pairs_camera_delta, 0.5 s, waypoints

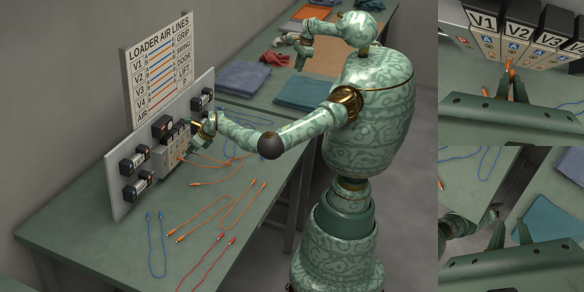R 385 -380 2333, -21 84 50, -32 -54 78, 26. L -118 17 1931, -52 52 68, 45 -51 73, 11. Base. Camera 1234, 1 -82 -57

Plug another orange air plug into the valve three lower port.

R: position x=+0 y=+0 z=+0 | L: position x=+4 y=+6 z=+22 rotation rx=+0.5 ry=-0.2 rz=+0.4 grip=-4 | base forward=+0 left=+0 turn_left=+0.0
